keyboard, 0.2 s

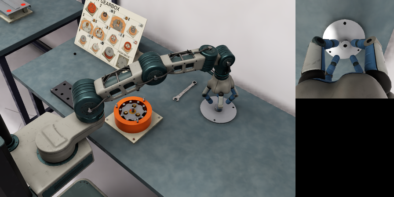R 324 1039 987, 11 99 4, 99 -10 -12, 55, tips 0 -36 157, 37 0 157, 0 38 157, -37 0 157. Base. Camera 1966, 0 72 69, 100 0 0

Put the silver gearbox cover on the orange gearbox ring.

> f2
